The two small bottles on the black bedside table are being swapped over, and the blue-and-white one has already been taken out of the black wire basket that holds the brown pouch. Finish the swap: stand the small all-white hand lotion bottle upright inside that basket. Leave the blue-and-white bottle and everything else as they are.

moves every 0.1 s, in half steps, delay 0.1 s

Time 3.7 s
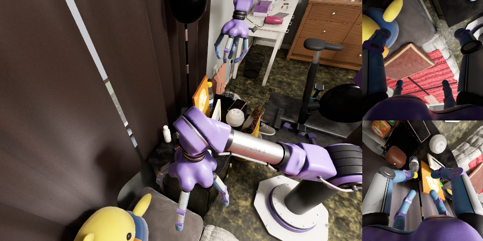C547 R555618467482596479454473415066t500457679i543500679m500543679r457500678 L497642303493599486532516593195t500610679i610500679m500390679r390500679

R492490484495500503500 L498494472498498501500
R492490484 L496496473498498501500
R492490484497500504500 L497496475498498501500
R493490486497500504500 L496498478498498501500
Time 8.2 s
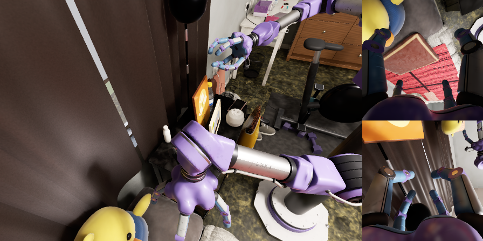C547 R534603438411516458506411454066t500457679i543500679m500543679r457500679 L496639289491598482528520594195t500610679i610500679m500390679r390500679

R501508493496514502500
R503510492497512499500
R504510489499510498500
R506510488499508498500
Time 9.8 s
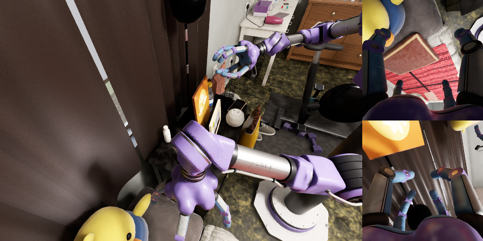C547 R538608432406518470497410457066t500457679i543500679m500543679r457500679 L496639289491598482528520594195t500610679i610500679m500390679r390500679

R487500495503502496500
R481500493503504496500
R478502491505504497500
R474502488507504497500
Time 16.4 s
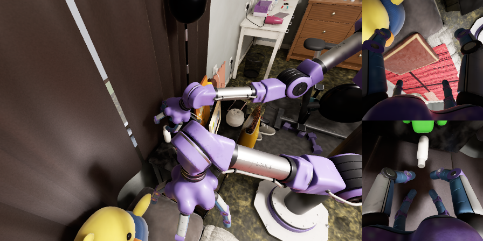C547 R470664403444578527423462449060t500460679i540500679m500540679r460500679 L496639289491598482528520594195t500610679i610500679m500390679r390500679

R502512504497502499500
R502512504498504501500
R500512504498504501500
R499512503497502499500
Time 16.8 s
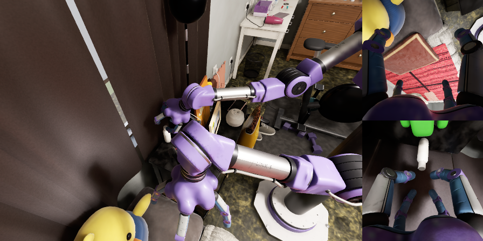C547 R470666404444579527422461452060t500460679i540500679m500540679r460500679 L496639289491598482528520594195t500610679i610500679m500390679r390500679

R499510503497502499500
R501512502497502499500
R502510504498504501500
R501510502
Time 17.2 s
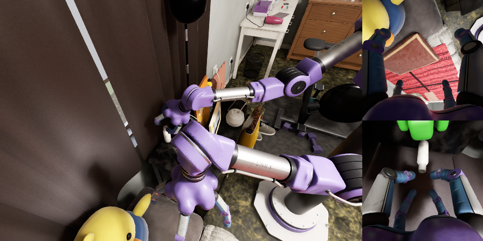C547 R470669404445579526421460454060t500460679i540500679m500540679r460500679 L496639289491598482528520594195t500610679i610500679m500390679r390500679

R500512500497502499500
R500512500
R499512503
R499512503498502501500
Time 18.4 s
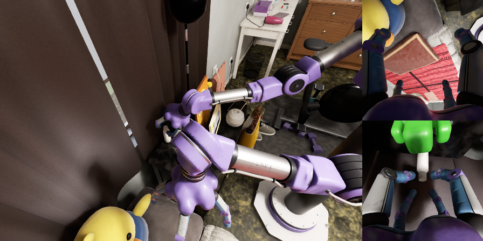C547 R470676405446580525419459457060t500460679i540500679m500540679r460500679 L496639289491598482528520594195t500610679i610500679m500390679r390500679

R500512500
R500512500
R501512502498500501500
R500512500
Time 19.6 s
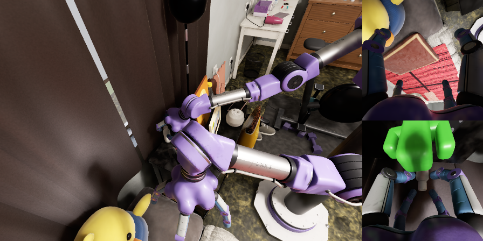C547 R469684405447581525419459459060t500460679i540500679m500540679r460500679 L496639289491598482528520594195t500610679i610500679m500390679r390500679

hold
hold
hold
Rt500506500i495500500m500495500r505500500
hold
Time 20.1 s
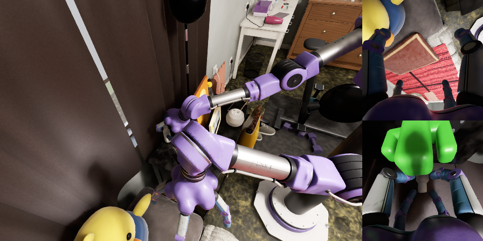C547 R469685405447581525419458459060t500460679i540500679m500540679r460500679 L496639289491598482528520594195t500610679i610500679m500390679r390500679

Rt500506500i495500500m500495500r505500500
Rt500506500i495500500m500495500r505500500
Rt500506500i495500500m500495500r505500500
Rt500506500i495500500m500495500r505500500
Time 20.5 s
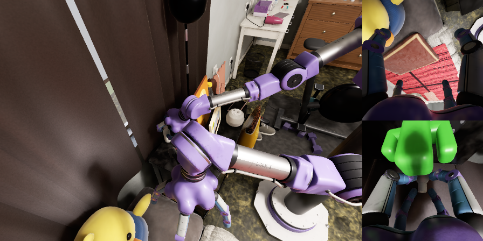C547 R469685405447581524419459459046t500469679i534500679m500534679r466500679 L496639289491598482528520594195t500610679i610500679m500390679r390500679

Rt500506500i494500500m500494500r506500500
Rt500506500i494500500m500494500r506500500
Rt500506500i494500500m500494500r506500500
Rt500501500i494500500m500494500r506500500
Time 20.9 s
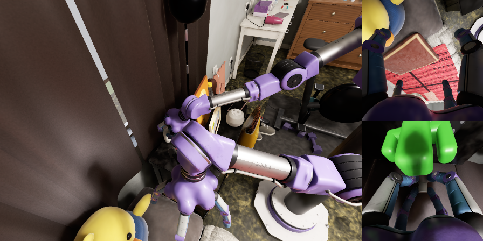C547 R469685405447581525419459459032t500476680i527500679m500528680r473500679 L496639289491598482528520594195t500610679i610500679m500390679r390500679

Ri494500499m500499499r506500499
Rt500503499i497500499m500496498r503500499
Rt500508497i492500496m500490495r509500495
Rt500511495i487500493m500485493r514500492
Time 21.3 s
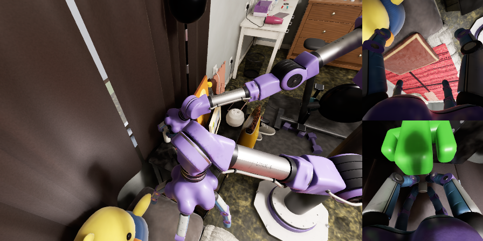C547 R469684405447581524419458459030t500478679i524500679m500527680r475500680 L496639289491598482528520594195t500610679i610500679m500390679r390500679

R501502502t500510495i486500492m500483492r516501491
Rr515501492
Rm498485493
hold
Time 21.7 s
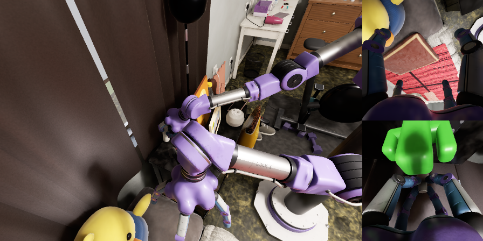C547 R469684405447581524419459459023t500482678i522500678m502524679r477499678 L496639289491598482528520594195t500610679i610500679m500390679r390500679

hold
R499498498500500500500
R499494498
R500488496499498498500i490499495r514503493
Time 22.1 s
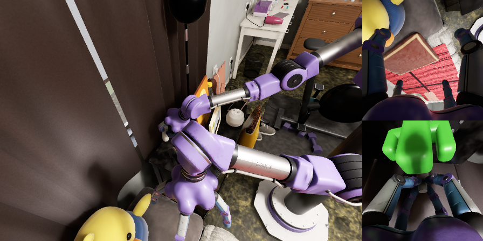C547 R469684405447581524418459459020t500483677i516500675m502523678r478497677 L496639289491598482528520594195t500610679i610500679m500390679r390500679

R499482494500498496500i497499499m496486493
R498476492500498496500r512505494
R500474491500498496500m495486492
R502474490500498496500i497500499
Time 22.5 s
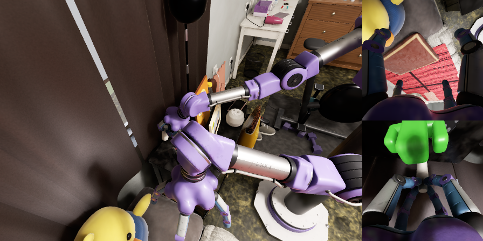C547 R470680404449583523418461458020t500484677i517500675m502523678r478497677 L496639289491598482528520594195t500610679i610500679m500390679r390500679

R501472488500498496500
R501470488498496496500
R502470490497496495500m494486492r513506494
R504470489
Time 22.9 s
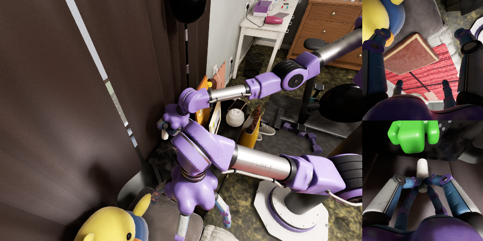C547 R470674401451585521418464457020t500483677i517500675m502523678r478497677 L496639289491598482528520594195t500610679i610500679m500390679r390500679

R503470488500498496500i498499499m493486492
R506472488499496494500r513507493
R505470491
R506470490498498496500i499499500
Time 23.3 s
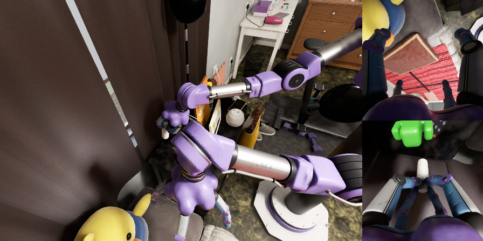C547 R471667399454586520417466455020t500484677i517500675m502523678r478497678 L496639289491598482528520594195t500610679i610500679m500390679r390500679

R508472489498496496500m493485492
R507476492m492485492
R509480491498498496500r513508493
R507480492
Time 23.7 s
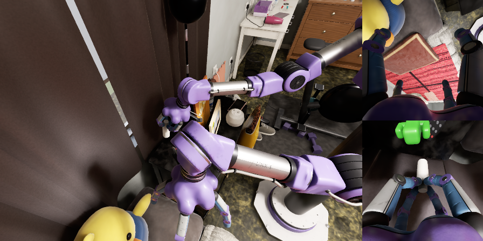C547 R473662397455588518418467454020t500484677i517500676m501523678r478497678 L496639289491598482528520594195t500610679i610500679m500390679r390500679

R505480493499498498500i499499500
R506486495499498498500
R505488496
hold
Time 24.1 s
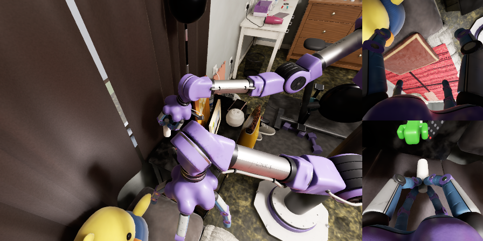C547 R474659396456588517418468453020t500484677i517500676m501523678r478497678 L496639289491598482528520594195t500610679i610500679m500390679r390500679

Rr513509493
R500498500
Ri500499500
hold
R503494496499498498500
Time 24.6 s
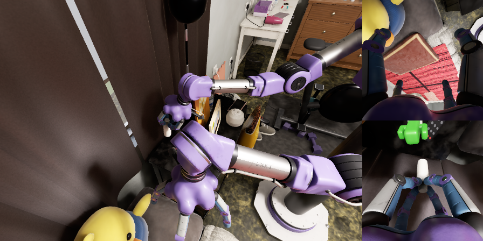C547 R474659395456588517418468453019t500484677i518499676m501523678r478498678 L496639289491598482528520594195t500610679i610500679m500390679r390500679

R508488494
R513482494499498498500
R514482493498498496500i499500500
R515480495496498497500
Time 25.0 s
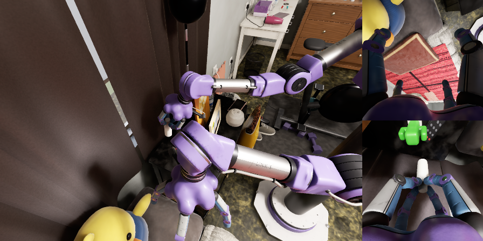C547 R477656394457589515418469452019t500484677i518499676m501523678r478498678 L496639289491598482528520594195t500610679i610500679m500390679r390500679

R517476494496498497500
R519474493498496496500
R519472493498496496500
R523472493496496495500
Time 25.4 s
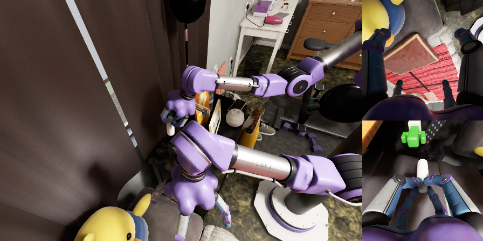C547 R480651393458590512419469451019t500484676i518499677m501523678r478498678 L496639289491598482528520594195t500610679i610500679m500390679r390500679

R525468492496496495500i500501499
R527468492496494495500
R530468492495494494500
R535468494495492494500
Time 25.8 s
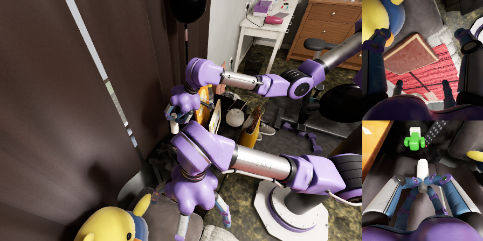C547 R487644391461592507420470448019t500484676i518500676m501523678r478498678 L496639289491598482528520594195t500610679i610500679m500390679r390500679

R539468497496492495500i499500500m493484491
R542470500495492494500t500504498
R541472502493490495500
R546474507494490496500
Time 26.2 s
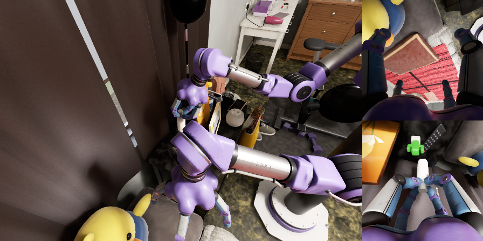C547 R494638390463593502422470445019t500484676i518500676m501523678r478498678 L496639289491598482528520594195t500610679i610500679m500390679r390500679

R551476509494490496500
R552478511494490496500
R553480513492490497500
R557484517493492499500
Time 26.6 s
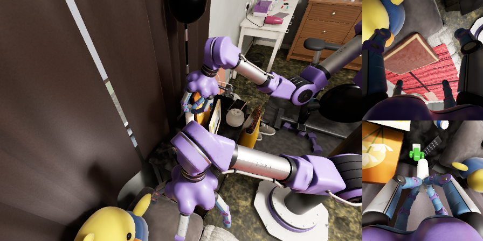C547 R507632393464593494426468440019t500484676i518500676m502523678r478498678 L496639289491598482528520594195t500610679i610500679m500390679r390500679

R557488522496492500500
R556494524496494502500i499501500
R558496528495496503500
R558498532495496504500
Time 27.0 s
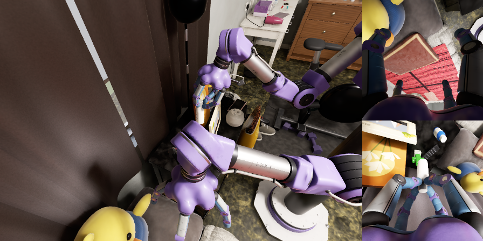C547 R517630397462592490430464439019t500484676i518500676m501523678r478498678 L496639289491598482528520594195t500610679i610500679m500390679r390500679

R555500536498496505500
R550504540498498505500
R548504546498502505500
R547506551500502504500
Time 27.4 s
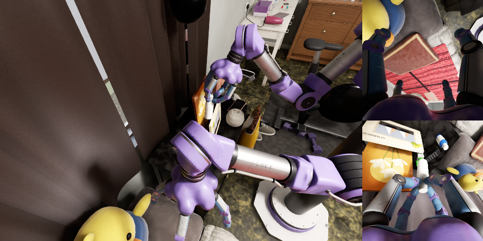C547 R529630405458590487433459438019t500484676i518500677m501523678r478498678 L496639289491598482528520594195t500610679i610500679m500390679r390500679

R545506552502502504500
R541504553502504504500
R539504554502506504500
R539502554503506501500
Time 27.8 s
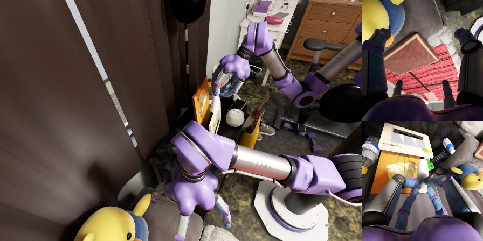C547 R538630416454588489433457440019t500484676i518500677m501523678r478498678 L496639289491598482528520594195t500610679i610500679m500390679r390500679

R538502553502506499500
R538502553502506499500t499504498
R537502553503506496500t499504498
R536502552505506496500t499504498
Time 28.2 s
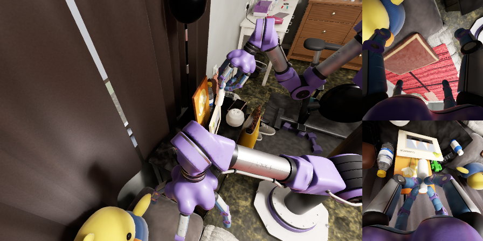C547 R547631429453588494430459442020t500484677i518500677m501523678r478498678 L496639289491598482528520594195t500610679i610500679m500390679r390500679

R534502552504508494500
R534502552503508492500t499504498
R532502553503508492500t499504498
R529506551503510492500t499504498
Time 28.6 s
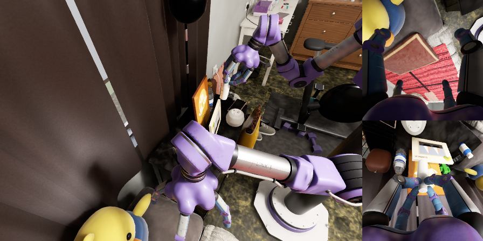C547 R554631439456590499425463445019t500484677i518500677m501523678r478498678 L496639289491598482528520594195t500610679i610500679m500390679r390500679

R529508551503510492500t499504498
R526510550503510492500t499504498
R524514551503510492500t499504498
R519516549503512492500t499504498
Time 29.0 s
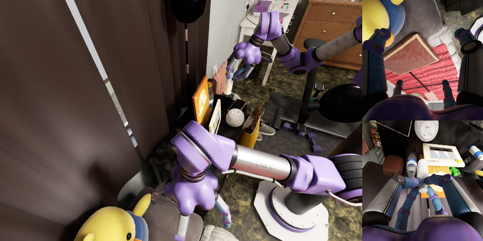C547 R560633450461592504419468450019t500484677i518500677m501523678r478498678 L496639289491598482528520594195t500610679i610500679m500390679r390500679

R517514549503512492500t499504498
R512514548501510493500t499504498
R507514548502510495500t499504498
R505514547503510496500t499504498
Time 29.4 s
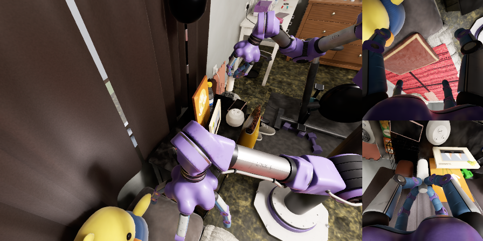C547 R563637460467594509414474457019t500484677i518500677m501523678r478498678 L496639289491598482528520594195t500610679i610500679m500390679r390500679

R501514544501510497500t499504498
R499514540502510499500t499504498
R496512537502508499500t499504498
R495510536502508499500t499504498
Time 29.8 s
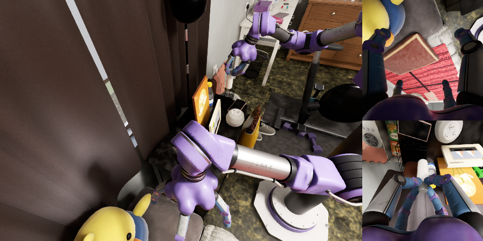C547 R563640469470594512410476463019t500484677i518500677m501523678r478498678 L496639289491598482528520594195t500610679i610500679m500390679r390500679

R495512536500508500500t499504498
R495510531501506502500t499504497
R496510529503506501500t499504497
R494508525503506501500t499504498
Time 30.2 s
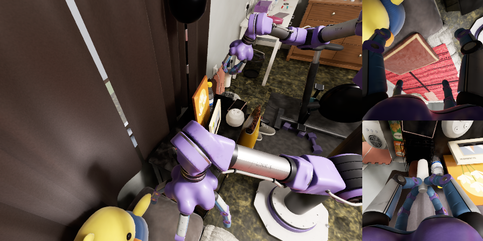C547 R562642477470594515409476467019t500484676i518500677m501523678r478498678 L496639289491598482528520594195t500610679i610500679m500390679r390500679

R493508523501506502500t499504498
R496506520501504502500t499504498
R496504515501504502500t499504498
R498502510t499504498
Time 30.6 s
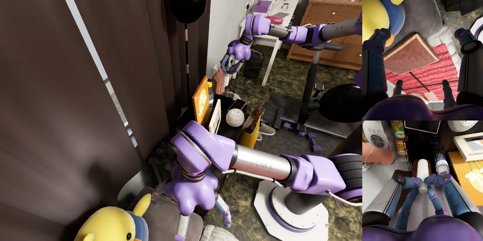C547 R561644482470594517408476471019t500484676i518500677m501523678r478498678 L496639289491598482528520594195t500610679i610500679m500390679r390500679

Rt499504498
Rt499504498i500500499
Rt499504498
Rt499504498
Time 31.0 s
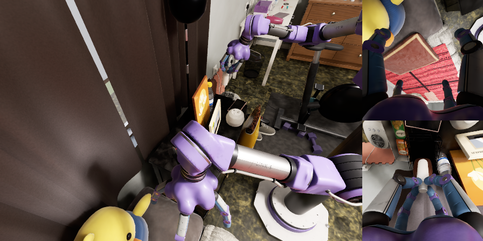C547 R561644482470594517407476471019t500484676i518500676m501523678r478498678 L496639289491598482528520594195t500610679i610500679m500390679r390500679

R500504500t499504497
R498510501t499504498i500500501
R498516501t499503498i495498497m493485492
R498520501t499503498i494498497
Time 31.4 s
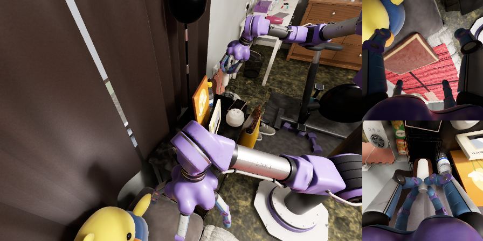C547 R560646483470594517407476471019t500484676i519500676m501523678r478498678 L496639289491598482528520594195t500610679i610500679m500390679r390500679

R498524501t499503498i495499497r512509493
R497526499t499503499r512509494
R497528499t499503499i497500499
R498530501t499503499
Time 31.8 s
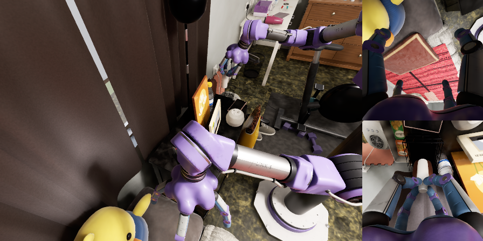C547 R560651483470594517407476471020t500484676i517499675m501523678r478498678 L496639289491598482528520594195t500610679i610500679m500390679r390500679

R498534501t499503498i497501499r513508493
R498536501t499503498
R496536502t499503498i497501498
R496536502t499503498
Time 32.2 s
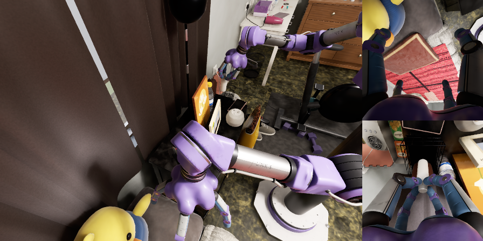C547 R559659483470594517407476471020t500484676i517499676m501523678r478499678 L496639289491598482528520594195t500610679i610500679m500390679r390500679

R496536502t499503499
R498536501t499503499
R498536501t499503499
R498536501t499503498
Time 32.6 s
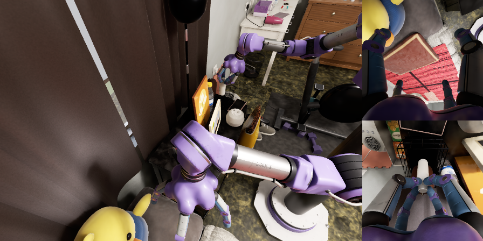C547 R559667483470594517407476471020t500484677i517499675m501523678r478499678 L496639289491598482528520594195t500610679i610500679m500390679r390500679

R497534499t499502498i497501498
R497532499t499502498
R498530501t499502499
R497528504t499502499i497502499
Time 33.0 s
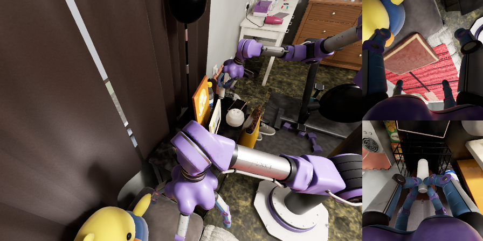C547 R558674483470594517407476471020t500484676i517500675m501523678r478499678 L496639289491598482528520594195t500610679i610500679m500390679r390500679

R498524501t499502499
R498520501t499502499
R498516501t499502499
R500512500t499502499
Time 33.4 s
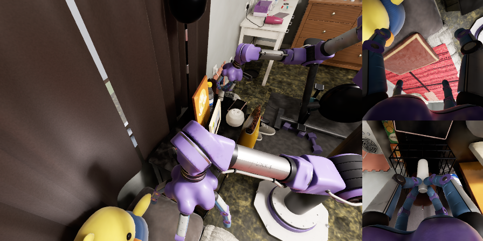C547 R558679484470594517407476471020t500484676i517500675m501523678r478499678 L496639289491598482528520594195t500610679i610500679m500390679r390500679

R499506498t499502499
R500502500t499502499
Rt499502499
Rt499502499
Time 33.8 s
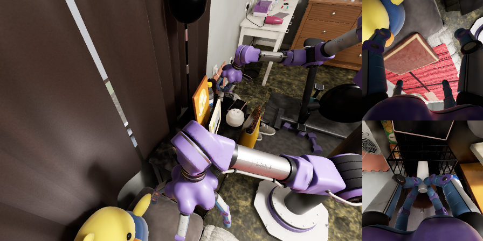C547 R558680484470594517407476471020t500484676i517500675m501523678r478499678 L496639289491598482528520594195t500610679i610500679m500390679r390500679

Rt499502499
R500500500t499502499
R500502500t499502499i496502498
Rt499502499
R500502500t499502499
R500502500t499502499r512507493
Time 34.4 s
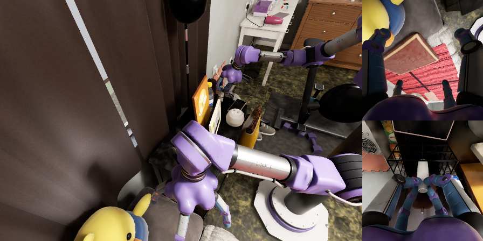C547 R558681484470594517407476471020t500484676i517500675m501523678r478498678 L496639289491598482528520594195t500610679i610500679m500390679r390500679

R500504500t499502499
Rt499502500
R500502500t499502500
R500502500t499502499m494485492
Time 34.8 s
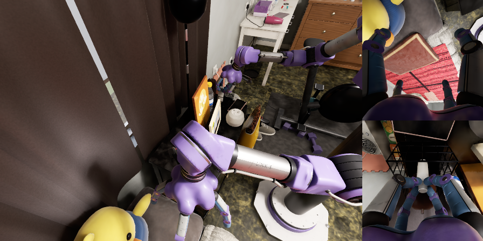C547 R557681484470594517407476471020t500484677i517500675m501523678r478498678 L496639289491598482528520594195t500610679i610500679m500390679r390500679

R500502500t499502499
R500502500t499502499
R500502500t499502499
R500504500t499502499
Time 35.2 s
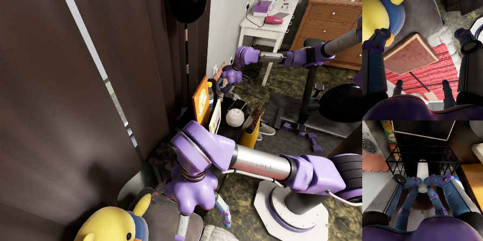C547 R557682484470594517407476471020t500484677i517501675m501523678r478498678 L496639289491598482528520594195t500610679i610500679m500390679r390500679

Rt499502499
R499502498t499502499
R499502498t499502499
R500502500t499502499
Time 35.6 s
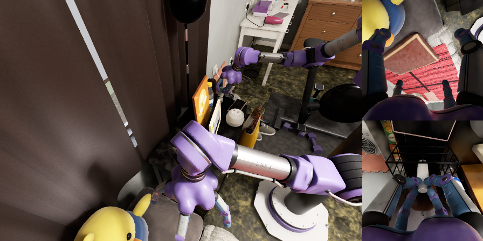C547 R557683484470594517407476471020t500484677i517501675m501523678r478498678 L496639289491598482528520594195t500610679i610500679m500390679r390500679

R502502499t499502499
R502502499t499502499
R500502500t499502499r512508494
R500504500t499502499
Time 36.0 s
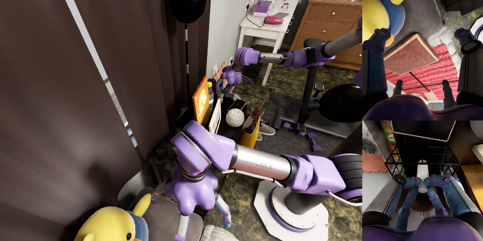C547 R558683484470594517407476471020t500484677i516501675m501523678r478498678 L496639289491598482528520594195t500610679i610500679m500390679r390500679

R500500500t499502499
Rt499502499
Rt499502499
Rt499502499
Rt499502499
Rt499502499
Rt499501500i498501499m497492497r506504497
Rt500501500i499500500m500499500r501500500
Rt500498500i502500500m500502500r498500500
Rt500495500i504500500m500504500r496500500
Rt500486500i513500501m499510499r489501500
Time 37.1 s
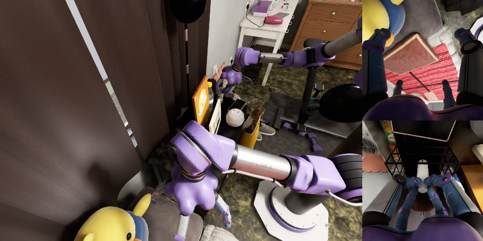C547 R558683484470594517407476471023t500483677i517501675m502525679r476498678 L496639289491598482528520594195t500610679i610500679m500390679r390500679

Rt500486501i514500502m499511499r488502500
Ri511499503m499506501r494502501
Rt500495502m499501501
Rt500498501i503500502
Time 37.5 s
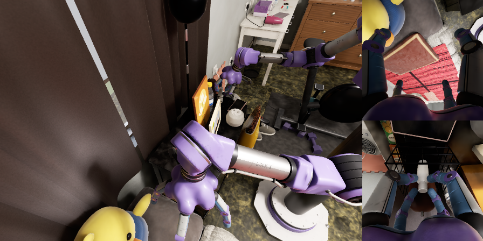C547 R558683484470594517407476471047t500468678i531500678m500534679r467500679 L496639289491598482528520594195t500610679i610500679m500390679r390500679

hold
hold
R500494500i501500500
R500486500
R500480500
